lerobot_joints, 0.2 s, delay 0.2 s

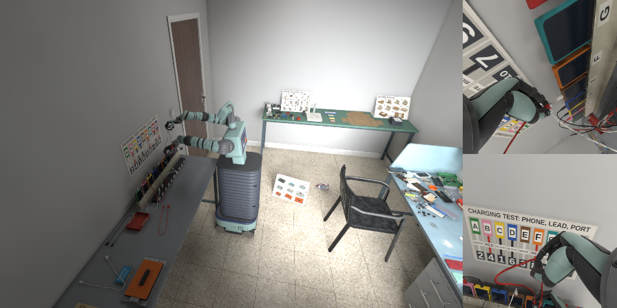R joints 112 13 -50 69 71 -92 127, 562 201 1257, 28 60 -75, 96 -21 19, 0, tips 14 32 90, 16 44 91, 5 38 54. L joints 103 20 -108 60 94 -130 90, 627 184 993, -13 94 -31, -99 -13 1, 1, tips 13 -31 104, 19 -45 105, 3 -45 105. Torso joints 235. Base. Camera -341 1748 2147, 19 -81 -55, -98 -22 -1
{"right_j1.pos": 112.2, "right_j2.pos": 12.5, "right_j3.pos": -50.1, "right_j4.pos": 68.6, "right_j5.pos": 71.1, "right_j6.pos": -92.5, "right_j7.pos": 127.1, "right_grip.pos": 0, "right_thumb_x.pos": 14.2, "right_thumb_y.pos": 31.5, "right_thumb_z.pos": 89.9, "right_index_x.pos": 16.1, "right_index_y.pos": 43.5, "right_index_z.pos": 91.0, "right_middle_x.pos": 5.4, "right_middle_y.pos": 37.8, "right_middle_z.pos": 54.2, "left_j1.pos": 102.7, "left_j2.pos": 20.0, "left_j3.pos": -108.0, "left_j4.pos": 60.3, "left_j5.pos": 94.5, "left_j6.pos": -129.8, "left_j7.pos": 90.1, "left_grip.pos": 2, "left_thumb_x.pos": 12.9, "left_thumb_y.pos": -31.0, "left_thumb_z.pos": 104.0, "left_index_x.pos": 19.1, "left_index_y.pos": -44.5, "left_index_z.pos": 105.0, "left_middle_x.pos": 3.1, "left_middle_y.pos": -45.3, "left_middle_z.pos": 104.9, "t1.pos": 235.2, "forward.pos": 0.0, "left.pos": 0.0, "turn_left.pos": 0.0}

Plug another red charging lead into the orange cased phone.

{"right_j1.pos": 110.8, "right_j2.pos": 6.9, "right_j3.pos": -44.3, "right_j4.pos": 53.8, "right_j5.pos": 84.4, "right_j6.pos": -84.6, "right_j7.pos": 100.7, "right_grip.pos": 0, "right_thumb_x.pos": 15.4, "right_thumb_y.pos": 35.6, "right_thumb_z.pos": 88.1, "right_index_x.pos": 16.8, "right_index_y.pos": 40.0, "right_index_z.pos": 89.0, "right_middle_x.pos": 5.4, "right_middle_y.pos": 37.8, "right_middle_z.pos": 54.2, "left_j1.pos": 100.1, "left_j2.pos": 17.9, "left_j3.pos": -107.2, "left_j4.pos": 51.5, "left_j5.pos": 81.2, "left_j6.pos": -115.7, "left_j7.pos": 76.2, "left_grip.pos": 0, "left_thumb_x.pos": 14.8, "left_thumb_y.pos": -48.3, "left_thumb_z.pos": 97.1, "left_index_x.pos": 17.0, "left_index_y.pos": -33.2, "left_index_z.pos": 100.0, "left_middle_x.pos": 3.7, "left_middle_y.pos": -39.8, "left_middle_z.pos": 102.1, "t1.pos": 235.2, "forward.pos": 0.0, "left.pos": -0.2, "turn_left.pos": 0.0}
